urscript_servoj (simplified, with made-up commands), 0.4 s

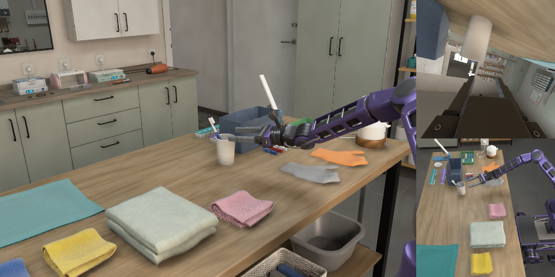R joints 62 65 51 84 91 31 17, 737 -221 135, 94 33 -9, -34 92 -20, 51. Torso joints 54. Camera -108 663 554, 70 -63 -33, -68 -74 -4
servoj([1.0904, 1.1317, 0.8845, 1.4728, 1.5825, 0.5357, 0.2882])
rq_move(93)
set_torso([0.054])

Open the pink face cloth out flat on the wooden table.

servoj([1.1329, 0.7361, 0.8769, 1.8899, 1.6539, 0.2445, 0.0119])
rq_move(80)
